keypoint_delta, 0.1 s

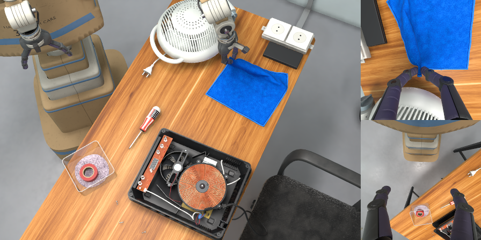R -487 1227 761, 0 100 0, 95 0 30, 126, tips 0 -74 146, 0 74 147. L 127 1406 855, 18 98 1, -56 11 -82, 2, tips 0 7 148, 0 -11 149. Camera 1488, -4 92 40, 100 4 0

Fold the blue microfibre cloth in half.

R500500500 L465507457522496516516494509t500475486i500535479
